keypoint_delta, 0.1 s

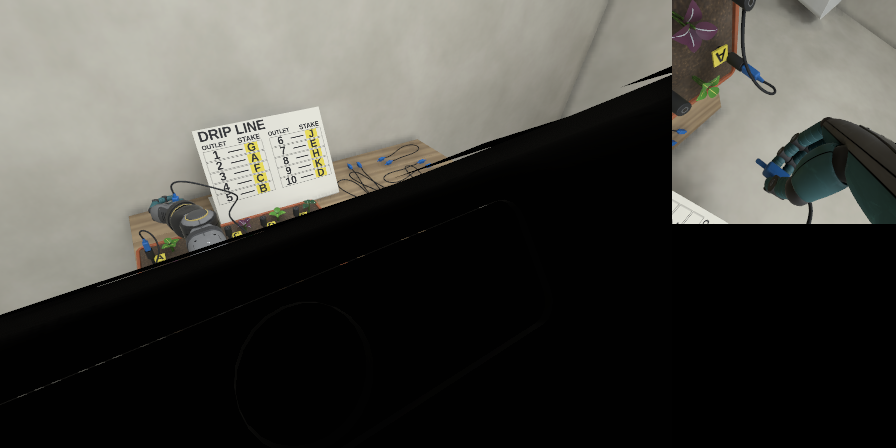R -360 467 657, -9 24 97, -100 0 -10, 7, tips 13 30 104, 18 50 105, 3 49 105. Base. Camera 1544, 0 63 78, 100 0 0

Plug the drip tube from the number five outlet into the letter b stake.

R497513506491499500506499501t500515495i499492498m500493497 B500500500
